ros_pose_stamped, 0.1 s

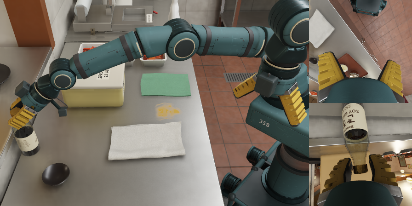R 780 -621 157, 67 -41 -61, 52 85 0, 40. L 462 -46 335, 0 0 -100, 0 100 0, 87. Camera 965 105 752, -55 -52 -65, -69 73 0
right_pose: {position: {x: 0.7797, y: -0.6214, z: 0.1567}, orientation: {x: 0.245, y: 0.864, z: -0.119, w: 0.424}}
right_gripper: {position: 0.0404}
left_pose: {position: {x: 0.4624, y: -0.0460, z: 0.3351}, orientation: {x: 0.000, y: 1.000, z: 0.000, w: 0.000}}
left_gripper: {position: 0.0870}

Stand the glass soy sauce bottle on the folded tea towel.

right_pose: {position: {x: 0.7797, y: -0.6214, z: 0.1557}, orientation: {x: 0.246, y: 0.864, z: -0.119, w: 0.424}}
right_gripper: {position: 0.0002}
left_pose: {position: {x: 0.4626, y: -0.0462, z: 0.3349}, orientation: {x: 0.000, y: 1.000, z: 0.000, w: 0.000}}
